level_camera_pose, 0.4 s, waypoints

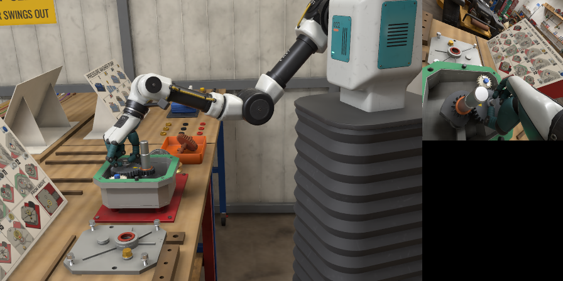R -257 452 1134, 0 100 0, -70 0 -71, 10, tips 17 29 107, 18 64 108, 6 44 65, -10 42 58, -22 41 52. Base. Camera 1442, -1 32 95, 100 4 0
R436613534500600500430500429010t500500500i500500500m500500500r500500500l500500500 B500500500

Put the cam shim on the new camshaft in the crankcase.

R436615534500600500430500429000t500503499i501496498r500499501l501499501
